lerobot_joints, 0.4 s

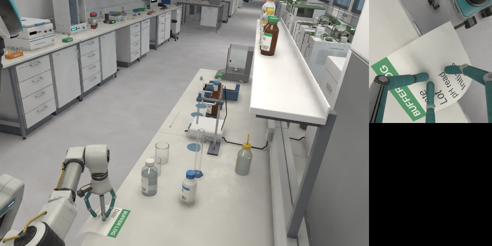R joints 131 7 -79 113 115 -92 -11, 448 155 12, 0 3 -100, -50 87 3, 25, tips 0 -10 199, 31 18 199, -10 5 199. Torso joints 132. Base. Camera 889 -651 890, -16 88 -45, 97 21 7
{"j1.pos": 131.0, "j2.pos": 7.1, "j3.pos": -79.1, "j4.pos": 113.1, "j5.pos": 115.3, "j6.pos": -91.6, "j7.pos": -11.0, "grip.pos": 14, "thumb_x.pos": 0.0, "thumb_y.pos": -10.0, "thumb_z.pos": 199.1, "index_x.pos": 30.8, "index_y.pos": 18.0, "index_z.pos": 199.2, "middle_x.pos": -9.6, "middle_y.pos": 5.4, "middle_z.pos": 199.2, "t1.pos": 132.1, "forward.pos": 0.0, "left.pos": 0.0, "turn_left.pos": 0.0}

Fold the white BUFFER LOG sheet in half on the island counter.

{"j1.pos": 138.2, "j2.pos": 5.3, "j3.pos": -82.8, "j4.pos": 126.7, "j5.pos": 102.8, "j6.pos": -88.4, "j7.pos": 2.7, "grip.pos": 15, "thumb_x.pos": 0.0, "thumb_y.pos": -11.6, "thumb_z.pos": 199.6, "index_x.pos": 30.8, "index_y.pos": 17.4, "index_z.pos": 199.2, "middle_x.pos": -9.3, "middle_y.pos": 5.4, "middle_z.pos": 199.0, "t1.pos": 132.5, "forward.pos": 0.2, "left.pos": 0.1, "turn_left.pos": 0.0}
